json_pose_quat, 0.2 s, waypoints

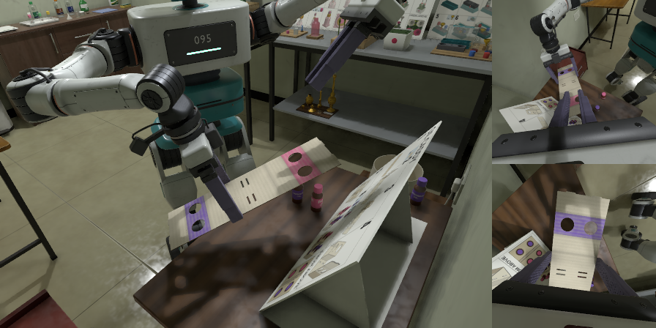R 555 -107 149, 9 33 -94, -98 18 -3, 111. L 553 89 355, -12 -64 -76, -93 35 -15, 21. Camera 1035 -267 582, -75 32 -58, 42 91 -5
{"right": {"position": [0.555, -0.107, 0.149], "rotation": [0.145, -0.631, 0.756, 0.100], "gripper": 0.111}, "left": {"position": [0.553, 0.089, 0.355], "rotation": [0.238, 0.513, -0.786, 0.249], "gripper": 0.021}}

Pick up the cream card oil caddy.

{"right": {"position": [0.534, -0.086, 0.151], "rotation": [0.188, -0.541, 0.808, 0.136], "gripper": 0.101}, "left": {"position": [0.559, 0.088, 0.360], "rotation": [0.276, 0.588, -0.723, 0.234]}}
